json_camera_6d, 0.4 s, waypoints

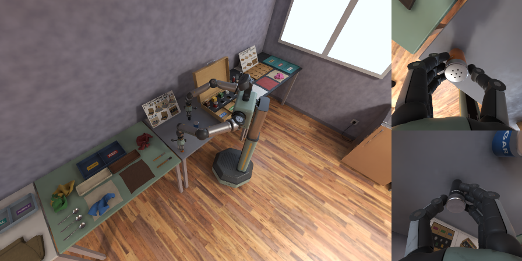R -79 -190 2183, 1 65 76, -9 76 -65, 32, tips 0 -27 145, 23 14 147, 0 23 147, -23 14 147. L -146 173 1893, 1 65 76, 9 -76 64, 42, tips 0 30 145, 23 -23 147, 0 -30 147, -23 -22 147. Base. Camera 1618, -1 -65 -76
{"right": {"position": [-0.079, -0.190, 2.183], "rotation": [0.996, 0.058, -0.064, -0.085, 0.756, -0.648], "gripper": 0.032, "thumb": [0.000, -0.027, 0.145], "index": [0.023, 0.014, 0.147], "middle": [0.000, 0.023, 0.147], "ring": [-0.023, 0.014, 0.147]}, "left": {"position": [-0.146, 0.173, 1.893], "rotation": [-0.996, -0.058, 0.064, 0.086, -0.760, 0.645], "gripper": 0.042, "thumb": [0.000, 0.030, 0.145], "index": [0.023, -0.023, 0.147], "middle": [0.000, -0.030, 0.147], "ring": [-0.023, -0.022, 0.147]}, "base": [0.000, 0.000, 0.000]}

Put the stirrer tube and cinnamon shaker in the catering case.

{"right": {"position": [-0.079, -0.190, 2.182], "rotation": [0.996, 0.058, -0.064, -0.085, 0.757, -0.648], "gripper": 0.030, "thumb": [0.000, -0.027, 0.145], "index": [0.023, 0.005, 0.147], "middle": [0.000, 0.022, 0.147], "ring": [-0.023, 0.006, 0.146]}, "left": {"position": [-0.146, 0.172, 1.892], "rotation": [-0.996, -0.058, 0.064, 0.086, -0.760, 0.645], "gripper": 0.040, "thumb": [0.000, 0.030, 0.144], "index": [0.023, -0.015, 0.147], "middle": [0.000, -0.028, 0.147], "ring": [-0.023, -0.013, 0.147]}, "base": [0.000, 0.000, 0.000]}
